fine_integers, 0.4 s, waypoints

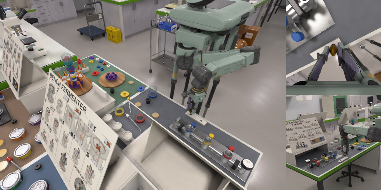R 462 231 57, 0 0 -100, -50 -87 0, 24. Base. Camera 1098 486 729, -52 -54 -66, -71 70 -2
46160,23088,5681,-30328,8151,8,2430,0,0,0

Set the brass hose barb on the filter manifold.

48659,23088,9623,-30325,8152,15,1624,3,-1,0
